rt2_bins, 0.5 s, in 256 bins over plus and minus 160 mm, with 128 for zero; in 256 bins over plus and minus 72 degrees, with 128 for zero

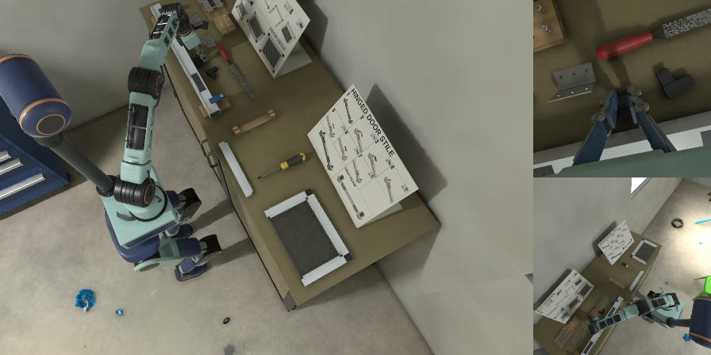R 496 507 24, 25 0 -97, -2 -100 0, 19. Base. Camera 236 -599 1355, 16 33 -93, 88 -47 -1

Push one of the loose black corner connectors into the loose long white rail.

0 132 121 153 128 128 128 255 128 128 128
